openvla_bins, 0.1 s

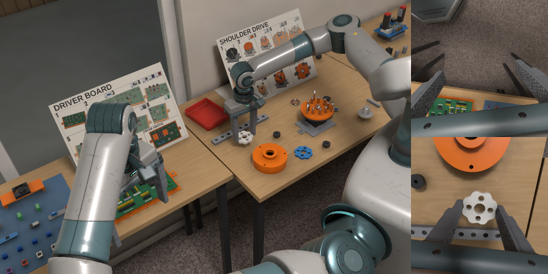R 141 -8 1492, 8 74 67, -89 36 -29, 60. L -138 169 865, 8 74 66, -63 55 -54, 128. Base. Camera 1046, -8 -74 -66

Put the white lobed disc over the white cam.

145 116 126 128 128 128 99 128 128 128 128 128 128 255 128 128 128
